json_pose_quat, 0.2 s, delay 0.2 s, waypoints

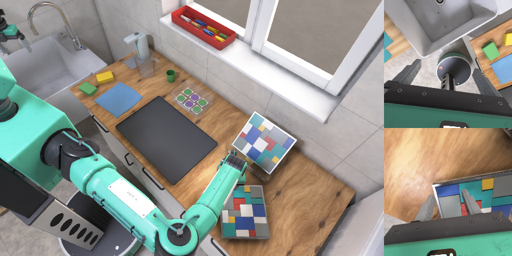R 363 -664 55, 0 0 -100, 51 -86 0, 58. L 348 506 304, 0 0 -100, 59 -80 0, 110. Base. Camera -38 -731 1065, 48 29 -83, 52 -85 0
{"right": {"position": [0.363, -0.664, 0.055], "rotation": [0.002, 0.964, 0.267, -0.001], "gripper": 0.058}, "left": {"position": [0.348, 0.506, 0.304], "rotation": [0.000, -0.950, -0.313, 0.002], "gripper": 0.110}, "base": [0.000, 0.000, 0.000]}

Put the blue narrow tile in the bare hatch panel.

{"right": {"position": [0.360, -0.663, 0.096], "gripper": 0.069}, "left": {"position": [0.348, 0.506, 0.303], "rotation": [-0.003, -0.952, -0.307, 0.001]}}
